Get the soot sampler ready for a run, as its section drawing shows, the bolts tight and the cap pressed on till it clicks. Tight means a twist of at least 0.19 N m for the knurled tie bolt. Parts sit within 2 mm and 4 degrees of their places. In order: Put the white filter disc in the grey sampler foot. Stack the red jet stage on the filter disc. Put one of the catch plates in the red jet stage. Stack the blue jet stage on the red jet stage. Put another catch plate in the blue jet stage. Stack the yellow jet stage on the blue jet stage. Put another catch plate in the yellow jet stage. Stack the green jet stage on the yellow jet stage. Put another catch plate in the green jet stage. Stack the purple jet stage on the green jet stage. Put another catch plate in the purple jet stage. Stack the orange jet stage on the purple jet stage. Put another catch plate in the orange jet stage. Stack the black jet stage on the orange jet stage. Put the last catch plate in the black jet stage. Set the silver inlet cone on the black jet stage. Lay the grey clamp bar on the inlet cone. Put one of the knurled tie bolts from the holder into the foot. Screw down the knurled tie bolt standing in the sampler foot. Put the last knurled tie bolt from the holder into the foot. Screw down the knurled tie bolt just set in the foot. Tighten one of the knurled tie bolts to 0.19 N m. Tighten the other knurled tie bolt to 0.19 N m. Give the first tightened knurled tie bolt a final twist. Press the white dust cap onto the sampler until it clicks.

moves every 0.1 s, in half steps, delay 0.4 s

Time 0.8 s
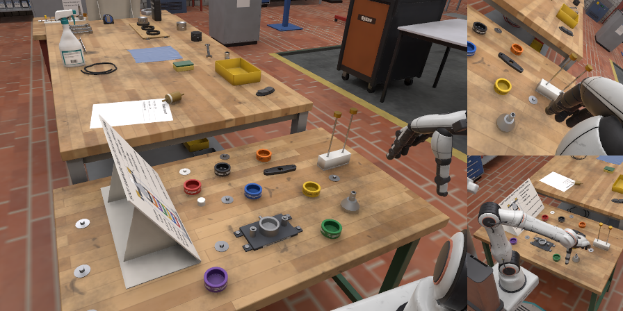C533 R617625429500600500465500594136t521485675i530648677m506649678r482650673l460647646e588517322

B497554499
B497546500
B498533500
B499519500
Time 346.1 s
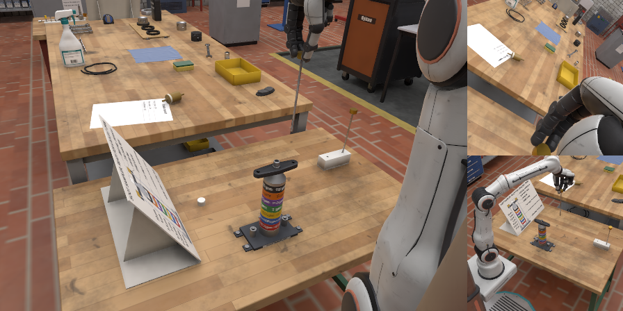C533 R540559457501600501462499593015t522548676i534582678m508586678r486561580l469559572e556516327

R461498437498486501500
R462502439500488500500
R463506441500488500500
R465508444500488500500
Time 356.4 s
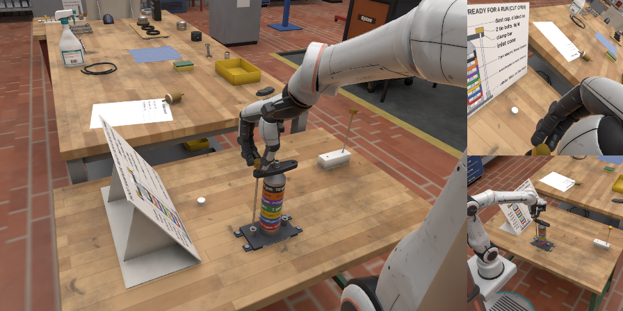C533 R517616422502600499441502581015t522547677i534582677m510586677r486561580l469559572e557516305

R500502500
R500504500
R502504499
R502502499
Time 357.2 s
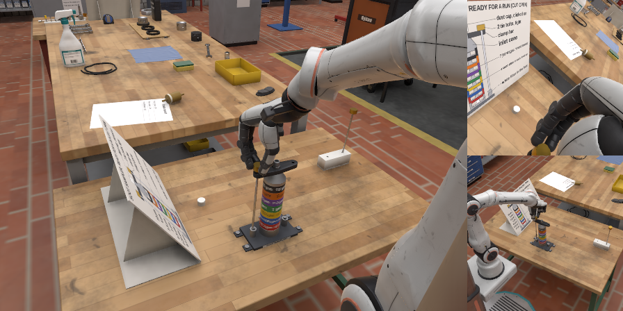C533 R517618422501600498441502581015t522547677i534582677m510586677r486561580l469559572e557516307

R499502498
hold
R502500499
Rt500521493i499494498
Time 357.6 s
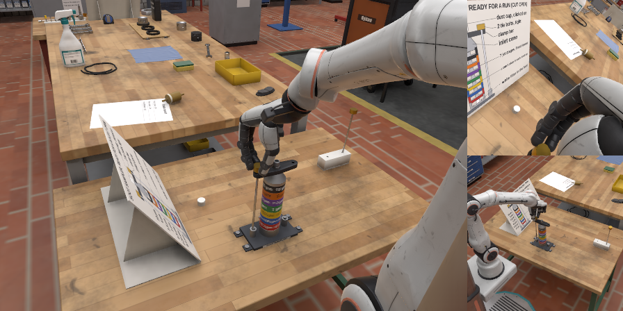C533 R517618422501600498441502581015t522547677i534582677m510586677r486561580l469559572e557516307

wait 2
Rt500511497i499497499m499493497
Rt500499500i499500500m500499500
Ri500501500m500501500
Rt500498500i500502500m500501500
Rt500498500i500502500m500502500
Rt500498500i500503500m500502500
Rt500494500i500509500m500507500r500498505l501498504
Rm500507500l500498504
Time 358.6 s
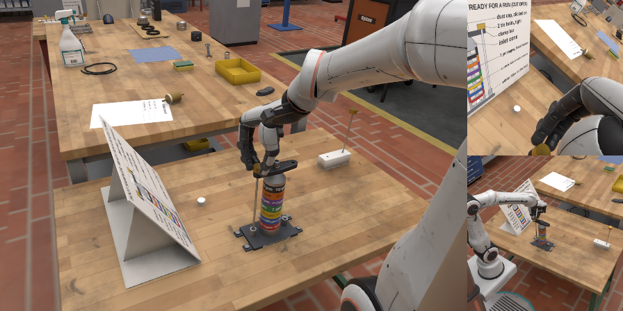C533 R517619422501600498441502581018t522545677i534583678m509588677r486561580l469559572e557516307

Rm500504501r500498510l501497508
Rm500500501r500498507l500499505
Rr500500505l500500505
Rt499500500r500500503l500500502
Rr500500503l501500502
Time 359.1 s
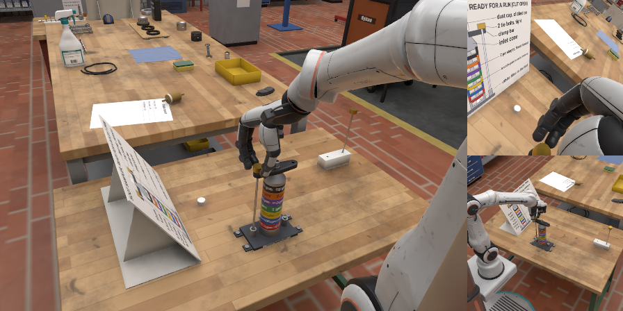C533 R517619422501600498441502581031t522540677i534591677m509594677r486559583l469558575e557516307

Rl501500502
Rr500499502l501500502
R500500500500496500500l500499502
R500498500500490500500
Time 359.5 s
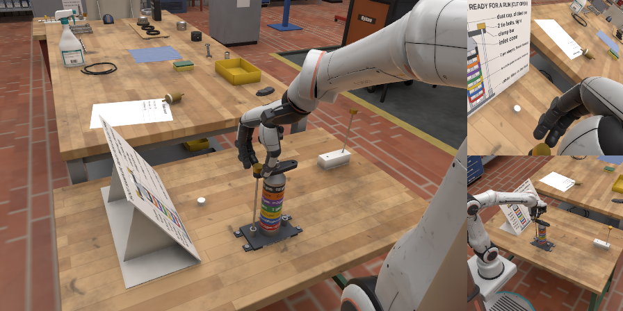C533 R517619422501600498441502581033t522539677i534593678m509594678r486558591l469557582e557516307

R502498499500480500500
R502498499501472502500
R503496501501468502500
R503496501501468502500
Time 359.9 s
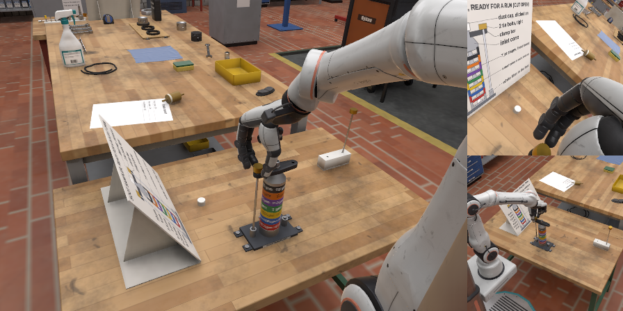C533 R517619422501600498439502579033t521539677i534593678m509594678r486557594l470556584e557516307

R503496501501466502500
R502498499501466502500
R502498499499468503500
R502498499498468501500
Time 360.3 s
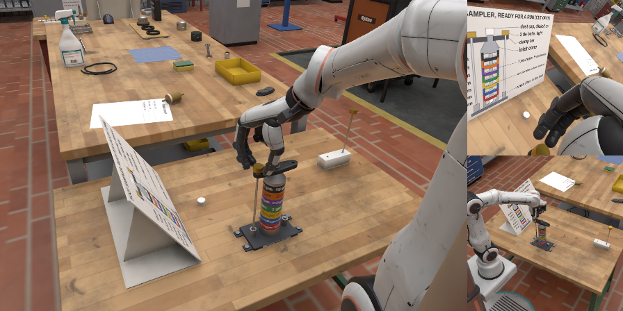C533 R518618422501600500424501565033t521539677i534593678m509594678r486557594l470555585e556516311

R503496501498466501500
R503498501498466501500
R503498501498472501500
R502500499499478498500
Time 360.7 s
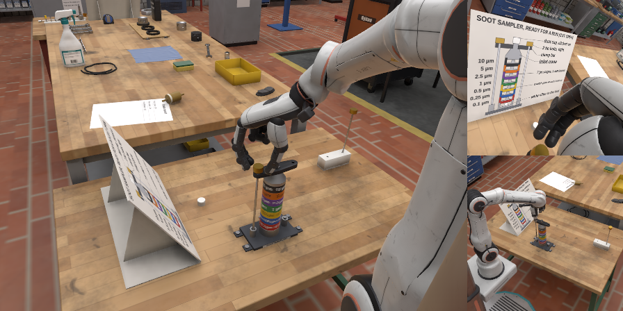C533 R518618422500600501410500543033t521539677i534593678m509594678r486557594l470555585e555516317

R502498499499486498500
R500498500498494501500
hold
hold
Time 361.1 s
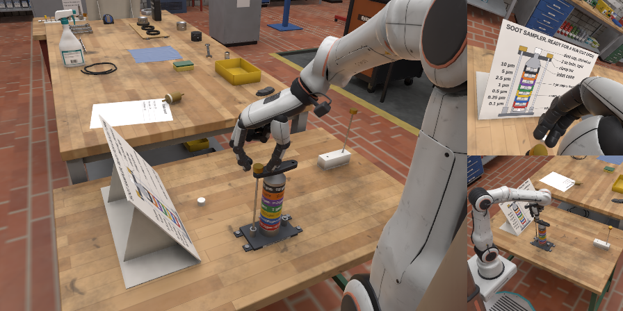C533 R519617423500600501402500521033t521539677i534593678m509594678r486557594l470555585e555516325

R501500497
hold
R501500497
R502498495
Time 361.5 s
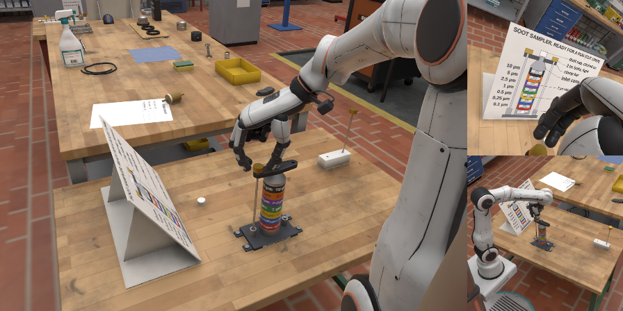C533 R519617423500600500401500517033t521539677i534593678m509594678r486557594l470555585e555516328

hold
hold
R502500499
hold
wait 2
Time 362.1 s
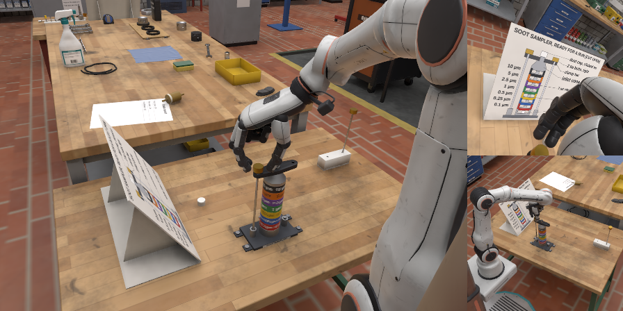C533 R519617422500600500401500517033t521539677i534593678m509594678r486557594l470555585e555516327

Rt500505500i500497501m500494500
hold
Rt500505500i500496500m500494500
Rt500505500i500494500m500494500
Rt500504500i500494500m500499500
Rt500505500i500494500
Rt500499500i500494500
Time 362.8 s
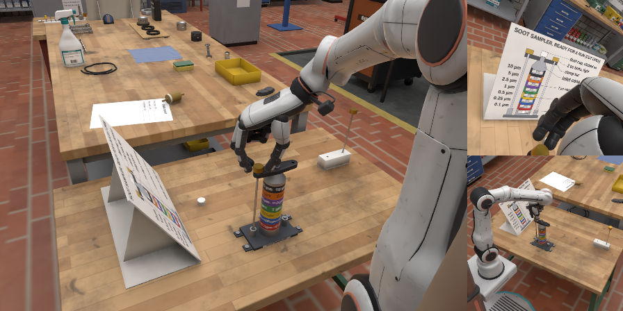C533 R519618422500600500401500517025t521543677i534591678m509589678r486557594l470555585e555516327

Ri500494500
Rt501510497i499495498m499493497r500500499l501500499
Rt502519494i498492496m499490496r500500496l501501496
Rt502521494i498492496m499489496
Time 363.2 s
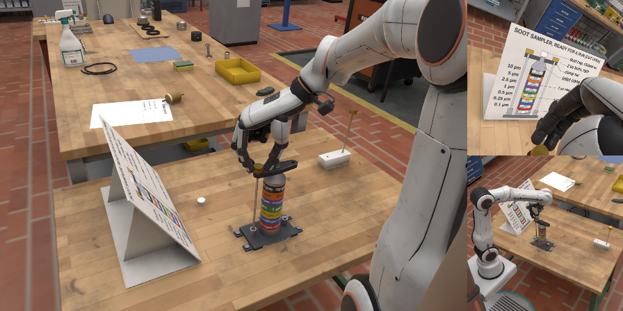C533 R519617422500600500401500517019t521546677i534584679m510589679r486557594l470555585e555516327

Rt502518495m500491496r500500496l501501496
Rt501517495r500500496l501501497
R500498500500504500500t501517495m500490496r500500496l501501497
R499498498500512500500r500501496l500501497
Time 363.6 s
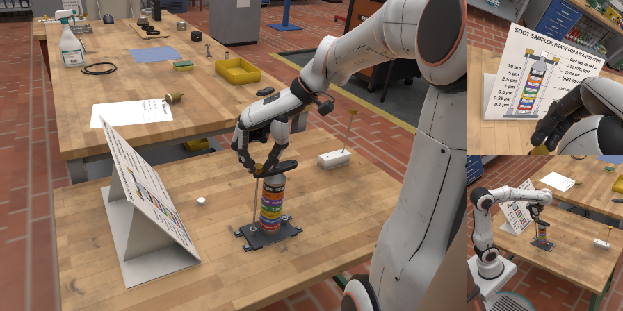C533 R519618422500600500401500517015t521548676i534582678m509587678r486557591l470556582e555516327

R499500498502522499500t501518494r500501496l500500497
R499500498502530499500t501519494r500501496l500500497
R500500500500536500500t501520494i498492497m499489496r500501496l500501497
R500500500500538500500t502523492i498490496m499488495l500501497
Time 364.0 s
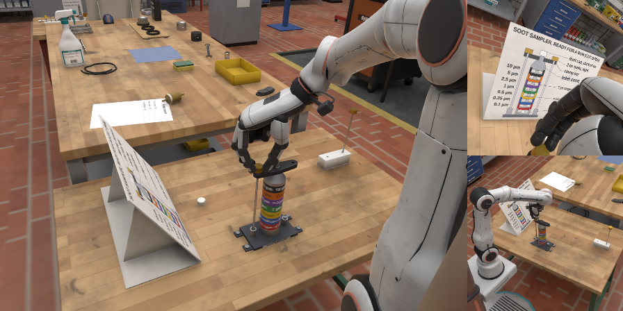C533 R519618422500600500402500519015t521548676i534581678m509587678r486557587l471557578e555516327

R500500500503536501500t502524492m499487495r499502498
R500500500503536501500r499502498l500501499
R500500500502538499500i497491497
R500500500502538499500
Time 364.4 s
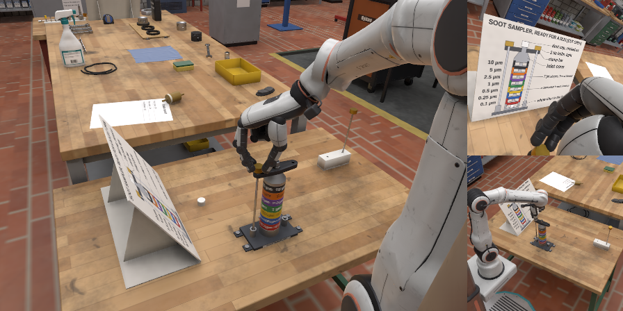C533 R518618422500600499409501542014t521548676i534581677m509587678r486558582l470558574e555516320

R500500500502538499500r500502499
R500500500502536499500
R501500502502536499500
R501500502500536500500
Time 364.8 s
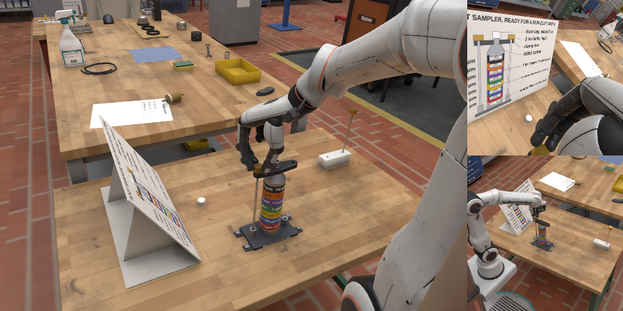C533 R518618422500600500424500565014t521548676i534581677m509587678r486560580l469559572e556516312

R501500502500536500500
R501500502502536499500
R501500502502536499500
R503500501500536500500t500524492
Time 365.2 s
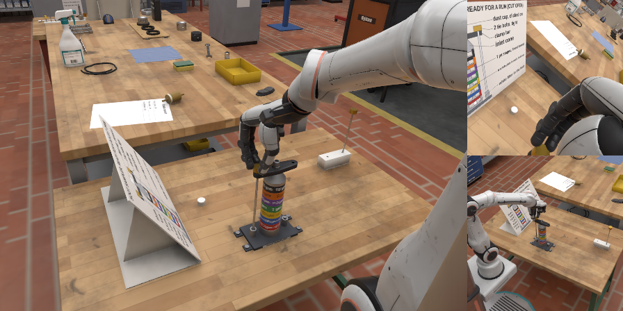C533 R517618422500600500446500584014t522549676i534581677m508587678r486561579l469559572e557516305

R503500501500536500500
R501502502499536498500
R501502502499538498500
R503502501499538498500
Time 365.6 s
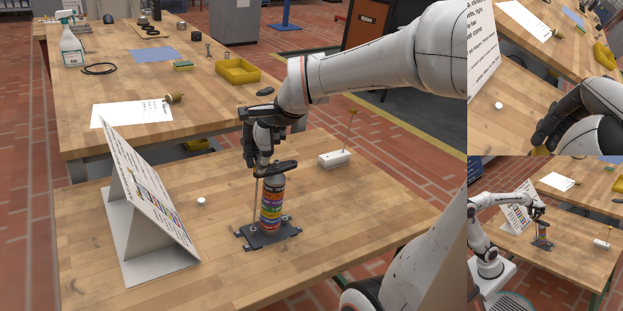C533 R516618422500600500470500595014t522549676i534581678m508587678r486561579l469559572e560517301

R504502503502538499500
R504502503502538499500
R504502503499536498500
R504502503499538498500
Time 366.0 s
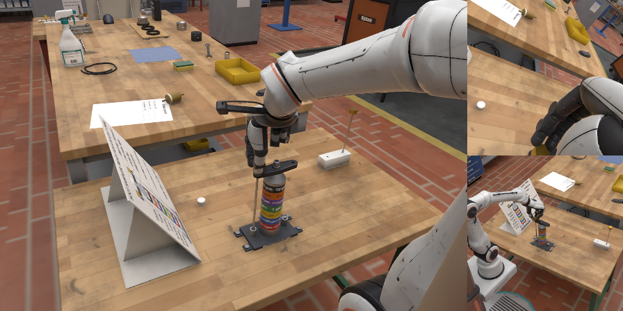C533 R516618423500600500498500600014t521549676i534581678m508587678r486561579l469559572e561517302

R504502503499538498500
R504502503499538498500
R504502503497538499500
R505502502497538499500
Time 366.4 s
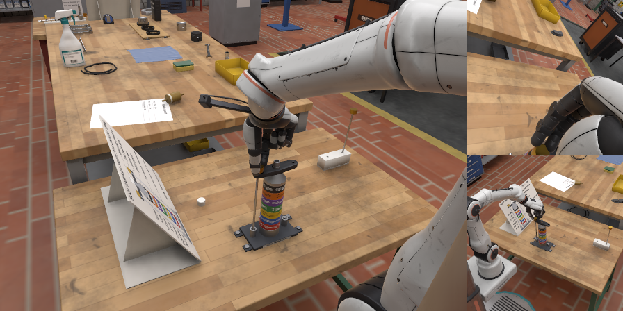C533 R515618423500600500525500597014t521549676i534581677m508586678r486561579l469559572e561516306

R505502502499538498500t499524491i498491497m500487494
R505502502499536498500
R505502502497534499500
R505502502497528499500
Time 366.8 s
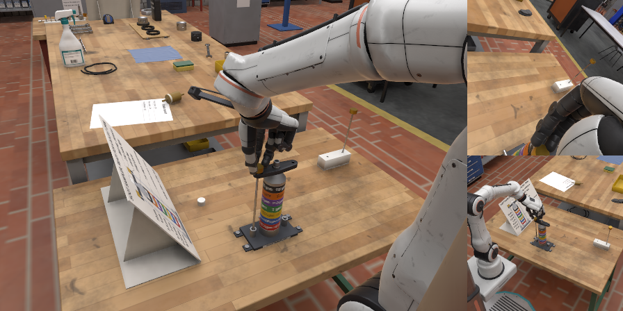C533 R515618424500600500552500585014t521549676i533581677m508586678r486561579l469559572e558516312

R506502499498520501500
Ri499493497
hold
hold
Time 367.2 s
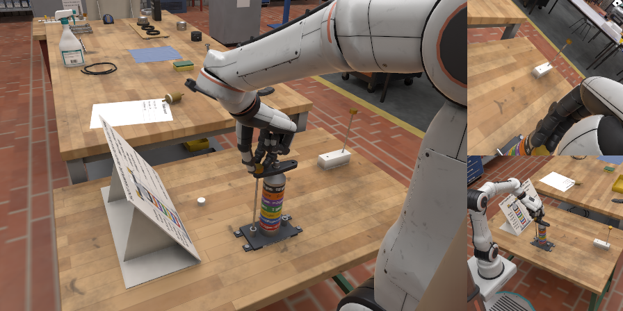C533 R515618425500600500572500569014t520548676i533580677m509586678r486561579l469559572e553516319

R504502500499508498500
R504500500499518498500
R505500502497528499500t501525491i498494498
R505502502498534501500
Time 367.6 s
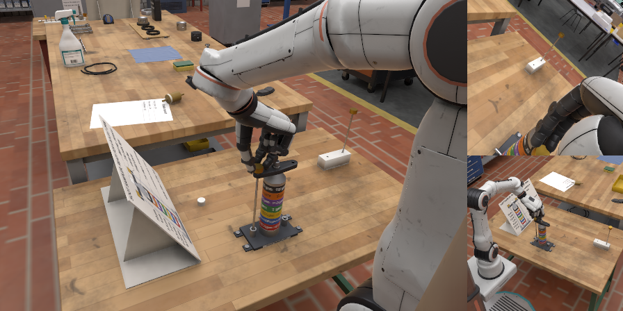C533 R515618425500600500576500565013t520548676i534580677m509586678r486561579l469559572e552516321

R505500502500538500500
R505500502499538498500
R505502502497540499500
R505502502498540501500
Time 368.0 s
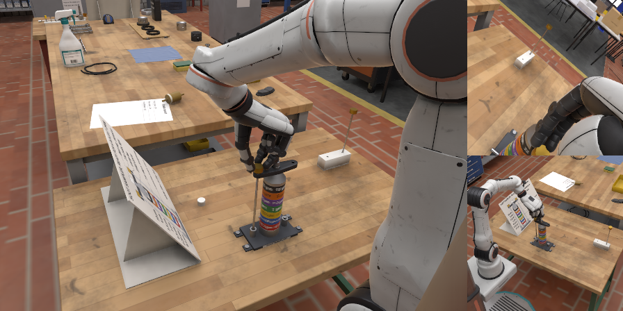C533 R515618425500600500585500552014t520548676i534579677m509586678r486561579l469559572e549516325

R505502502498540501500
R507502501498538501500
R506500499498538501500t504525491i499495498
R506502499497538499500
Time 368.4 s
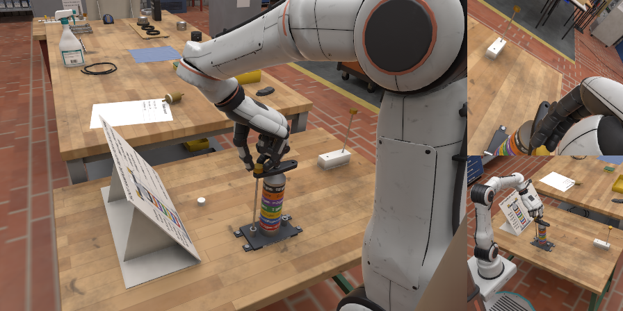C533 R516618426500600500597500525014t519548676i533579677m509586678r486561579l469559572e544518332

R506502499497538499500
R506500499498540501500
R506500499498540501500
R506502499498538501500
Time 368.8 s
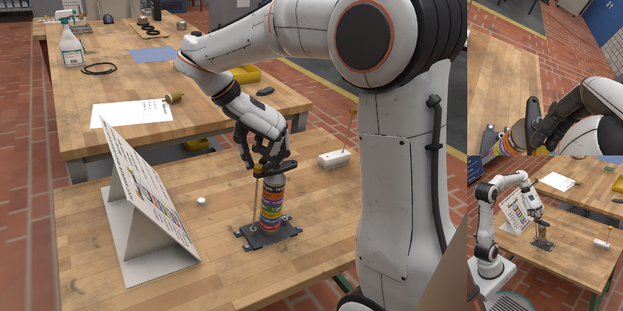C533 R516618427500600501600500497014t519548676i534579677m509587678r486561579l469559572e540520339

R506502499498538501500
R506500499498538501500
R506502499498540501500
R506502499499540503500
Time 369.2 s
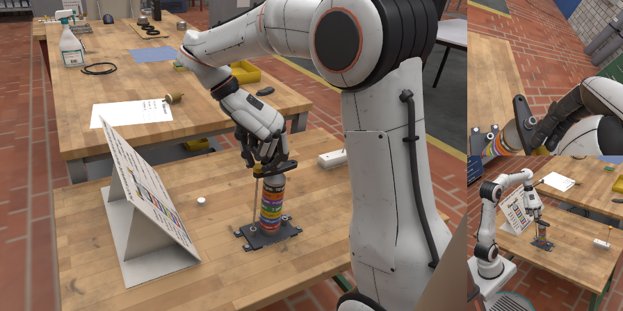C533 R517618427500600500595500468014t519548676i534580677m509587678r486561579l469559572e537523346

R505500497499538503500
R507502496498538501500
R505502497498538501500
R505500497499540503500
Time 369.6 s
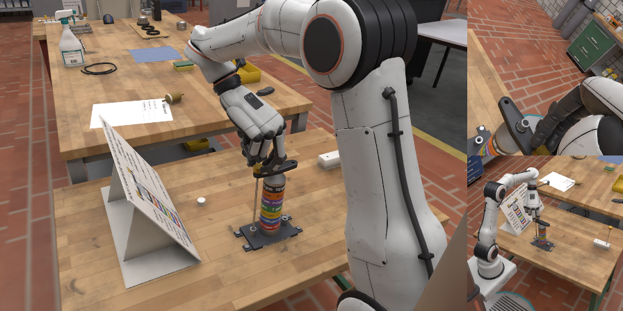C533 R518618427501600500582500442014t519548676i534579677m509587678r486561579l469559572e535526352

R505500497499538503500t505525492m499485494
R505500497499538503500
R505500497499538503500
R504502495499540503500
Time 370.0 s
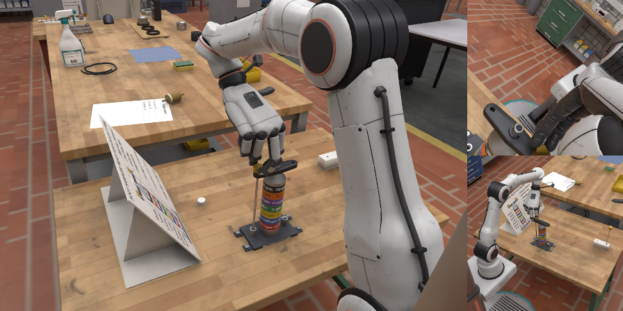C533 R519618427501600500562500421014t519548676i534580677m509587678r486561579l469559572e536528357

R504502495499538503500
R504502495499536503500
R505502497499532503500
R505502497499522503500
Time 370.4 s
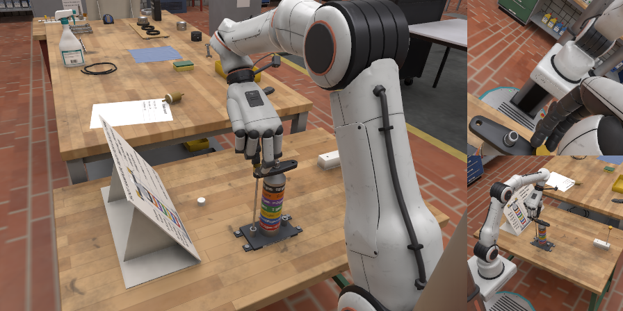C533 R519618426501600501537500407013t520548676i534580677m508587678r486561579l469559572e538529360

R505502497499512503500
hold
hold
Rt503519494i499497499m500489495
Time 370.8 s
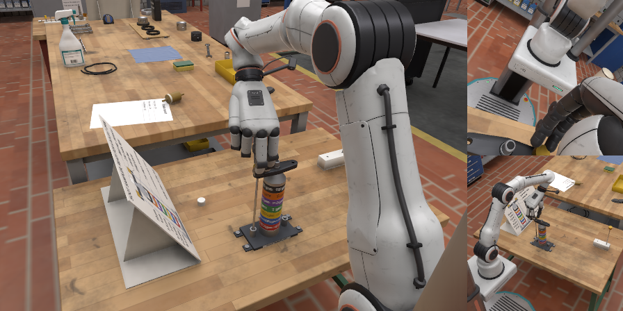C533 R520618426501600501512500401013t520548676i534580677m508587678r486561579l469559572e540530361

Rt501507499i500499500m500496499
Rt500499500i500501500m500501500
Rt500499500i500501500m500501500
R504502498t500499500i500502500m500502500
Rt501499500i500503500m500502500
Rt501495499i500508500m500505499r500499502l500499502
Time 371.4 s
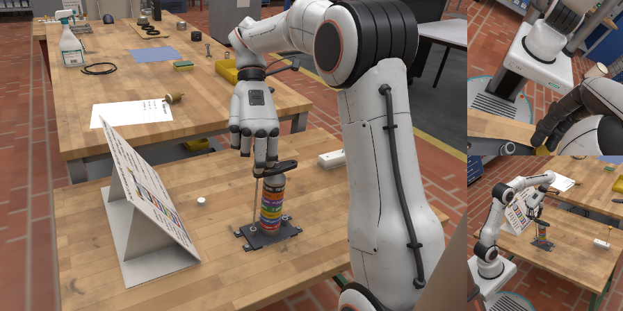C533 R520618426500600501509501400015t520547677i534580677m508587678r486561579l469559572e541530361

Rt501493499i500510500m500507499r500500505l500499504
Rt501494500i500509501m501505500r500499506l500498504
Rt501498501m501501501r500495506l501497508
Rr500496506l501498506
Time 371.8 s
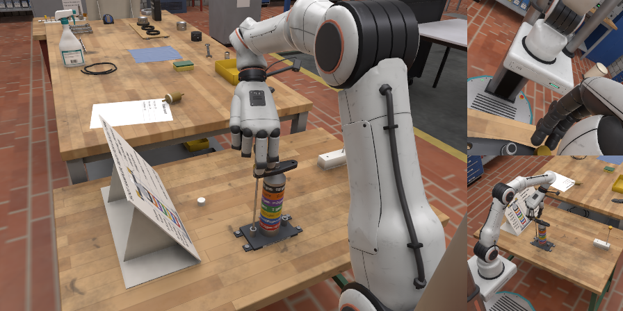C533 R520618426500600500509500400020t520545677i534583677m508590678r486561579l469559572e541530361

Rm500498500r500500505l500500504
Rr500501505l501500503
Rr500500503
Ri500501500r500499502
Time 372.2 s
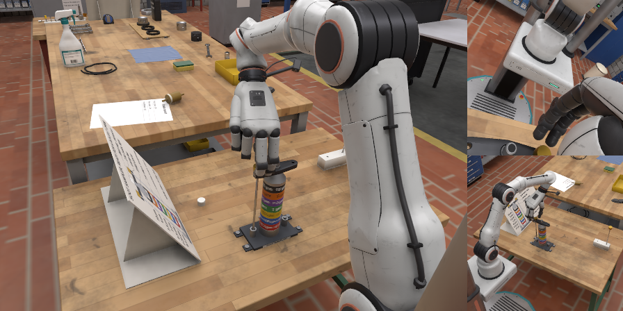C533 R520618426500600500509500400034t521539677i534593678m509595678r486557587l469556580e541530361

Rr500500502l500500501
hold
R501498497
R502498495
hold
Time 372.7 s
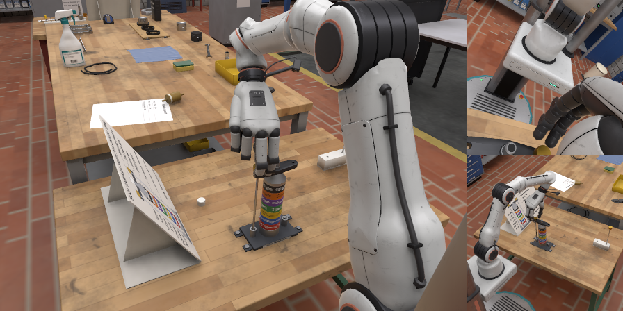C533 R520618426500600500509500400033t521539677i534594678m509594678r486557593l470556584e541530361

hold
hold
R502498499500492500500
R502496499500482500500
R500494500500472500500
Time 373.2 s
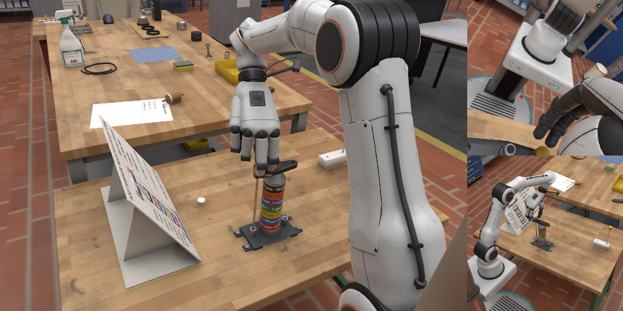C533 R520618425500600500509500400033t521539677i534594678m509594678r486557594l470556584e541529361

R500492500500466500500
R500492500500464500500
R499492498499462498500
R499494498501462497500
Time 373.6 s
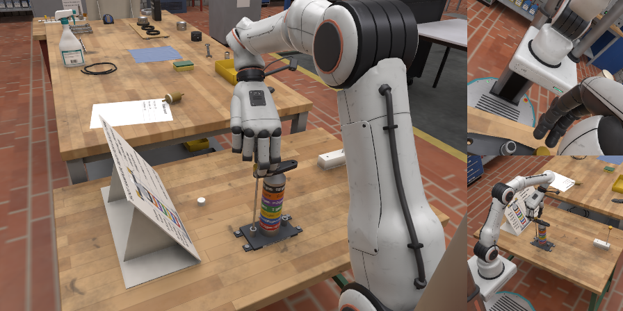C533 R520618426499600500518500402033t521539677i534594678m509594678r486557594l470556584e541529361

R500494500502462499500
R502492499500464500500
R500492500500464500500
R499496498499462498500
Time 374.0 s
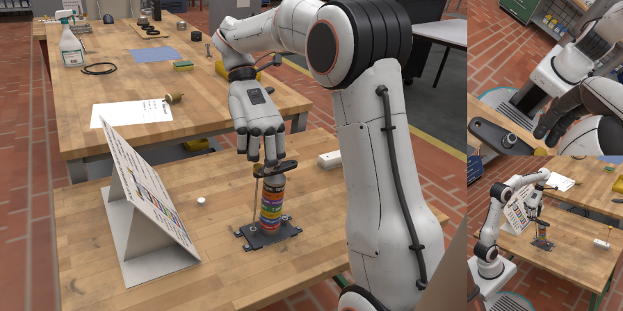C533 R519616426499600500545500411033t521539677i534594678m509594678r486557594l470556584e538529360

R499496498501462497500
R499496498502462499500
R502498499500462500500
R502498499500462500500
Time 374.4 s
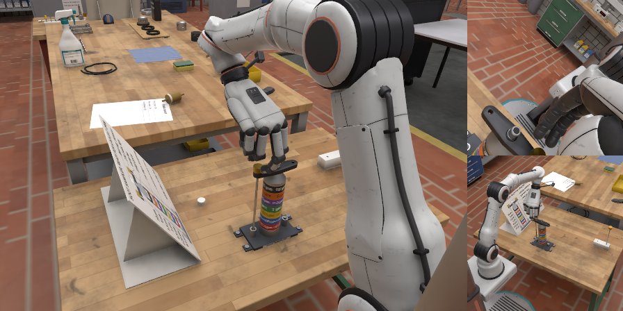C533 R519615427499600500568500427033t521539677i534594678m509594678r486557594l470556584e537528356

R502498499502464499500
R501498497502464499500
R499498498500462500500
R499498498500462500500
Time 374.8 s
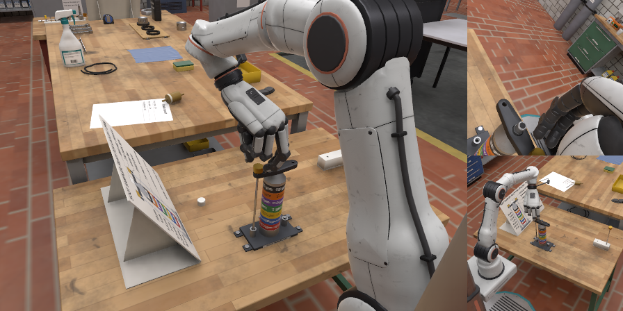C533 R518615427499600499586500449033t521539677i534594678m509594678r486557594l470556584e536525351

R502498499500464500500
R502498499500464500500
R499498498503462501500
R499496498503462501500
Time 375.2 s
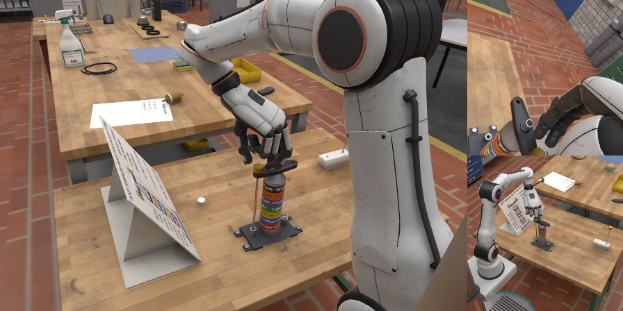C533 R517615427500600499597500476033t521539677i534594678m509594678r486557594l470556584e537523345

R501496497500462500500
R501498497500462500500
R501498497502464499500
R501498497503464501500
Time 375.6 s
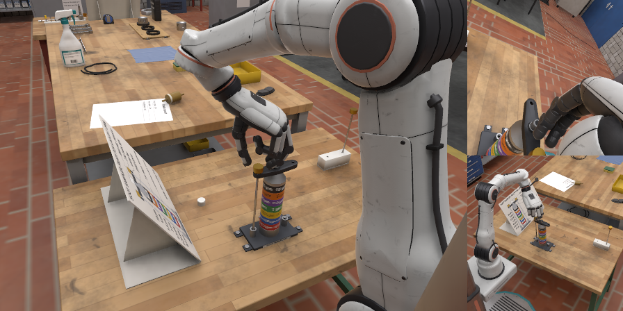C533 R517615426500600499600500504033t521539677i534594678m509594678r486557594l470556584e540520339

R499498498501462502500
R501498497500464500500
R501498497500464500500
R501498497501462502500
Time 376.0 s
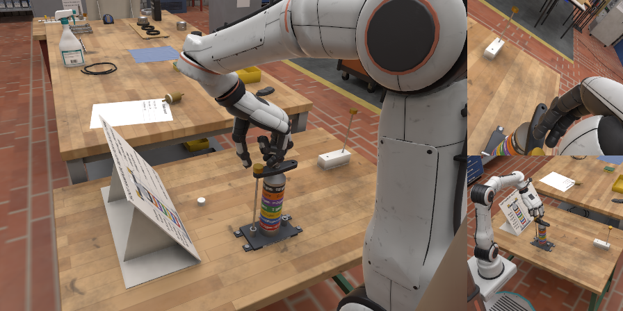C533 R516615426501600499595500532033t521539677i534594678m509594678r486557594l470556584e544518332

R501498497503462501500
R501498497503462501500
R501498497501464502500
R502498499501464502500
